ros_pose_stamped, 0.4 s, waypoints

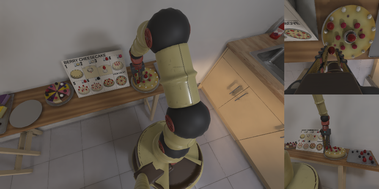R 537 -92 99, -1 -1 -100, -22 -98 1, 28. Base. Camera 35 159 865, 43 -25 -87, -49 -87 0
pose: {position: {x: 0.5366, y: -0.0922, z: 0.0991}, orientation: {x: 0.994, y: -0.109, z: -0.003, w: 0.003}}
gripper: {position: 0.0285}
base: {forward: 0.0000, left: 0.0000, turn_left: 0.000}

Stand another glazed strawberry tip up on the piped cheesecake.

pose: {position: {x: 0.5363, y: -0.0925, z: 0.0785}, orientation: {x: 0.994, y: -0.109, z: 0.001, w: 0.002}}
gripper: {position: 0.0435}
base: {forward: -0.0001, left: -0.0002, turn_left: 0.000}
